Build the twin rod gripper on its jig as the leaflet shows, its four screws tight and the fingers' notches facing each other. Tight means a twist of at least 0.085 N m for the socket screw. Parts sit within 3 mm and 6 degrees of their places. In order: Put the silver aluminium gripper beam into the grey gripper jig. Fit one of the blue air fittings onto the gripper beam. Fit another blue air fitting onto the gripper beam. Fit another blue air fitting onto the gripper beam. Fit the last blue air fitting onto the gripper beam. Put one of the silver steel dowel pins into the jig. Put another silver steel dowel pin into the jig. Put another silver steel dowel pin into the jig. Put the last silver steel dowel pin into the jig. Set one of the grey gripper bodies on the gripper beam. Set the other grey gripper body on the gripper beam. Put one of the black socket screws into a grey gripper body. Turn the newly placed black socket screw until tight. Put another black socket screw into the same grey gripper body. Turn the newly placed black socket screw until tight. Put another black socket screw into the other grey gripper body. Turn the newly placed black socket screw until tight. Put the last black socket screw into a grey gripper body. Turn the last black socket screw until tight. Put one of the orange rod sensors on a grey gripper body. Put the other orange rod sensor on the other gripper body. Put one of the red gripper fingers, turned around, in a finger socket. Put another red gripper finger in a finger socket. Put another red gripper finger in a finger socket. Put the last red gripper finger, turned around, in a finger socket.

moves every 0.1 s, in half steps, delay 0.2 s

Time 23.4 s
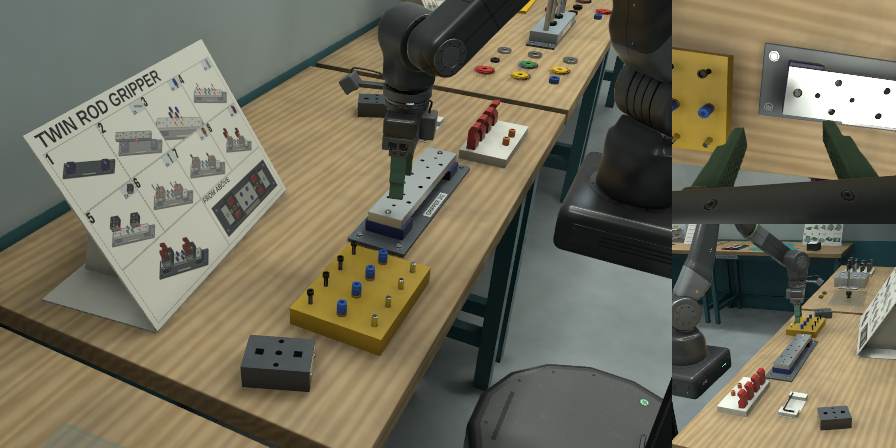C532 R528624479500600501531500595068e593499492

R499496496
hold
hold
hold
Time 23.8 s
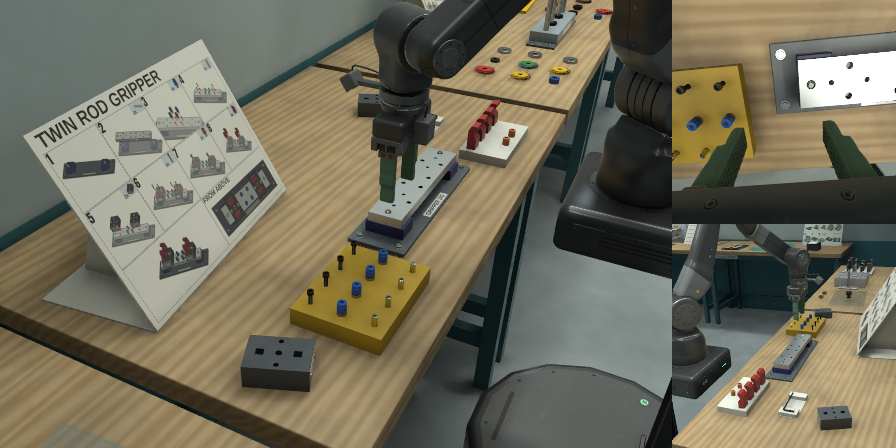C532 R527623475500600501546499589068e592500489

hold
R501500503
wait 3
R498506489500500500460
R493514472498500499460
R490520463498500499460
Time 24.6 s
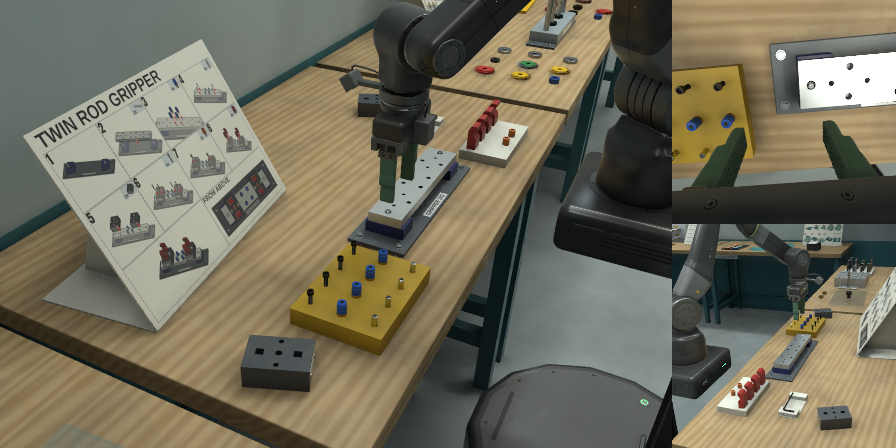C532 R527624475500600501546499589068e592501489

R490522461500500500468
R490524461
R492524463
R492526463
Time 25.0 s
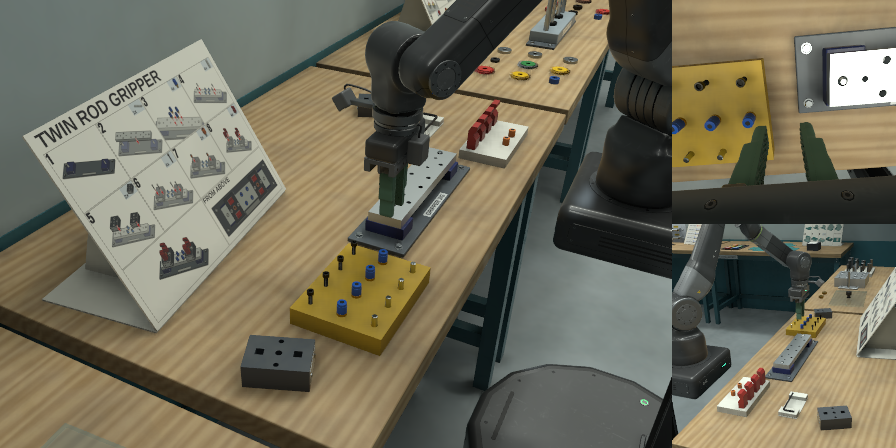C532 R524629466501600500545499589028e587505483

R492530468
R493538477
R497542484
R500536494
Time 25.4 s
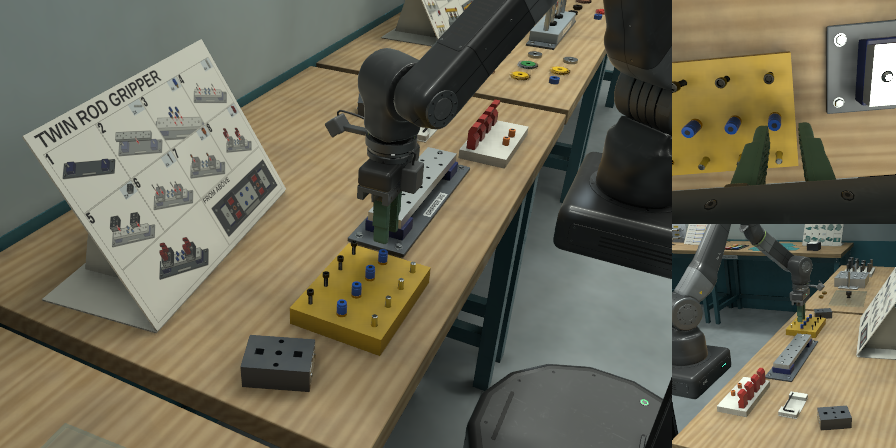C532 R522635459501600500545499589026e583508478

R500528500
R501516503
R502504501499502502500
hold
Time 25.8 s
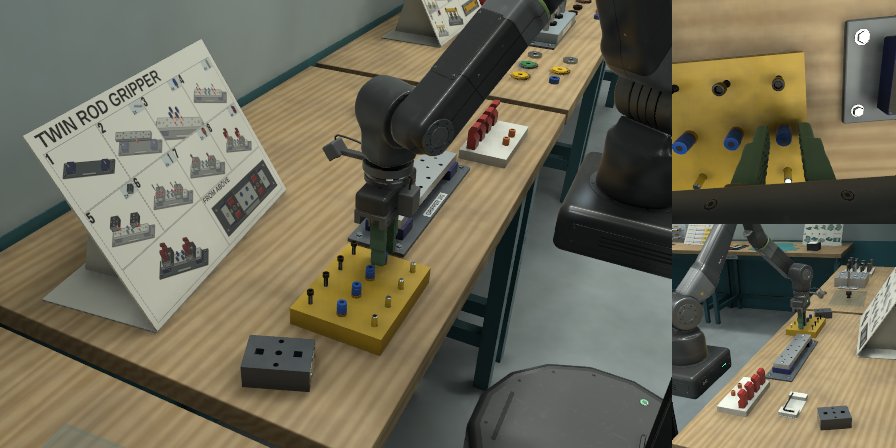C532 R521643458501600500545499589026e578513474

hold
R501498503500500500474
hold
hold
hold
